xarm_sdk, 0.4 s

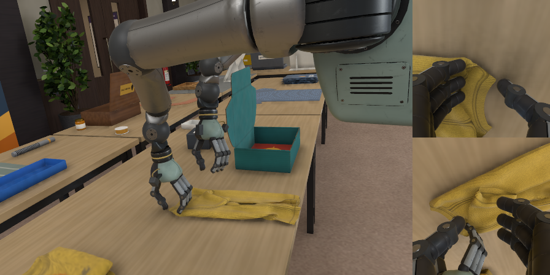R 521 -63 105, -9 23 -97, -100 -2 9, 39, tips 0 -29 145, 23 28 147, 0 28 147, -23 28 147. L 573 68 22, -8 -3 -100, 95 31 -9, 39, tips 0 29 145, 23 -28 147, 0 -28 147, -23 -28 146. Base. Camera -31 655 480, 58 -76 -30, -80 -59 -9
right.set_servo_cartesian([521.2, -63.2, 105.5, 174.7, 13.3, -89.8])
right.set_gripper_position(264)
right.move_thumb(0.0, -29.3, 145.1)
right.move_index(23.0, 27.6, 146.7)
right.move_middle(0.0, 27.5, 146.8)
right.move_ring(-23.0, 27.7, 146.9)
left.set_servo_cartesian([572.6, 67.7, 22.0, -174.9, 0.1, 107.9])
left.set_gripper_position(265)
left.move_thumb(0.0, 29.4, 144.6)
left.move_index(23.0, -27.7, 146.5)
left.move_middle(0.0, -27.6, 146.5)
left.move_ring(-23.0, -27.8, 146.3)
base.move(0.0, 0.0, 0.0)

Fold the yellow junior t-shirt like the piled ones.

right.set_servo_cartesian([581.2, -38.0, 83.0, 175.7, 14.1, -75.6])
right.set_gripper_position(269)
right.move_thumb(0.0, -29.7, 145.4)
right.move_middle(0.0, 27.0, 146.2)
right.move_ring(-23.0, 27.8, 146.4)
left.set_servo_cartesian([572.5, 67.7, 21.9, -174.8, 0.2, 107.9])
left.set_gripper_position(266)
left.move_thumb(0.0, 29.8, 144.6)
left.move_index(23.0, -26.9, 146.5)
left.move_middle(0.0, -26.8, 146.5)
left.move_ring(-23.0, -27.6, 146.4)
base.move(0.0, -0.1, 0.0)
